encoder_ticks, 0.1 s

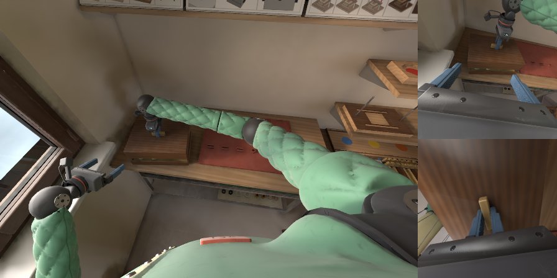R joints 53 10 -70 81 52 -95 -13, 770 124 150, 0 -1 -100, 97 -25 0, 16. L joints -20 12 15 141 43 -67 -23, 532 297 286, 78 -37 -50, -43 -90 0, 110. Torso joints 913. Base. Head -13 52. Camera 135 -14 865, 59 -14 -79, -22 -97 0
2651,2167,1250,2971,2637,970,1899,16,1819,2183,2216,3655,2533,1286,1783,110,913,0,0,2048,1901,2640

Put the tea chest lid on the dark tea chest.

2649,2167,1249,2970,2635,973,1897,0,1819,2183,2215,3655,2533,1286,1783,110,913,0,0,2048,1902,2640
